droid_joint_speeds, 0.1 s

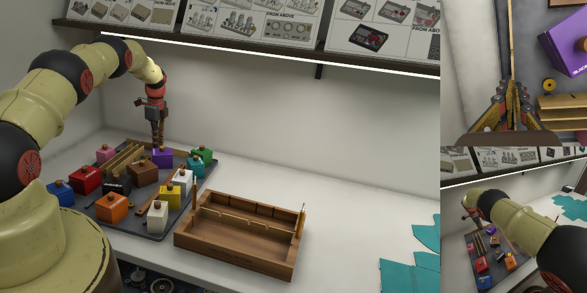R joints -38 71 9 38 0 61 102, 690 511 900, 1 0 -100, -90 -43 -1, 3. Torso joints 335. Base. Camera -55 -549 1545, 65 61 -45, 71 -70 6

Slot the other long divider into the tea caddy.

[-0.01, -0.20, 0.00, 0.11, 0.00, 0.10, 0.01, 1.00, 0.000, 0.000, 0.000, 0.00]
